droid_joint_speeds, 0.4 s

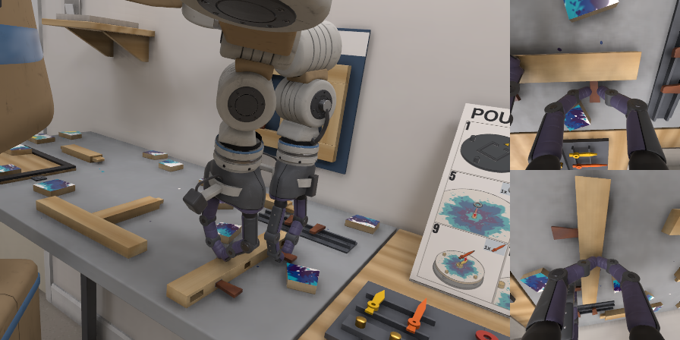R joints 82 -11 -101 73 -66 -5 39, 343 62 852, 1 23 -97, -69 71 16, 0, tips 0 -3 143, 0 6 146. L joints 88 -4 -115 58 -67 10 19, 441 96 835, 0 0 -100, 72 70 0, 7, tips 0 11 145, 0 -13 145. Torso joints 528. Base. Camera 260 -439 1125, 21 94 -28, 98 -19 10

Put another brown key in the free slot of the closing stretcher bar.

[0.00, 0.00, 0.00, 0.00, 0.00, 0.00, 0.00, 1.00, 0.000, 0.000, 0.000, 0.000, 0.000, 0.000, 0.00, 0.05, 0.02, 0.10, 0.00, -0.05, 0.03, 1.00, 0.000, 0.000, 0.000, 0.000, 0.000, 0.000, 0.000, 0.000, 0.000, 0.000]
